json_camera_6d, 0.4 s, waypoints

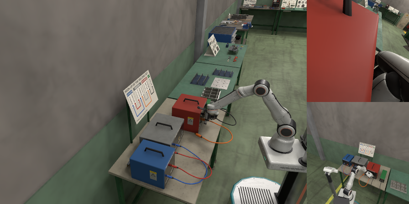R 500 182 2086, -12 79 60, 45 -50 74, 20, tips 24 37 155, 24 96 157, 9 61 105, -14 57 93, -30 55 84. Base. Camera 1318, -3 -85 -52
{"arm": {"position": [0.500, 0.182, 2.086], "rotation": [-0.885, -0.359, 0.297, 0.451, -0.498, 0.741], "gripper": 0.020, "thumb": [0.024, 0.037, 0.155], "index": [0.024, 0.096, 0.157], "middle": [0.009, 0.061, 0.105], "ring": [-0.014, 0.057, 0.093], "little": [-0.030, 0.055, 0.084]}, "base": [0.000, 0.000, 0.000]}

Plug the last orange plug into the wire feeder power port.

{"arm": {"position": [0.506, 0.160, 2.051], "rotation": [-0.877, -0.370, 0.308, 0.467, -0.496, 0.732], "gripper": 0.023, "thumb": [0.023, 0.035, 0.155], "index": [0.023, 0.097, 0.156], "middle": [0.009, 0.061, 0.105], "ring": [-0.014, 0.057, 0.093], "little": [-0.030, 0.055, 0.084]}, "base": [0.000, 0.000, 0.000]}
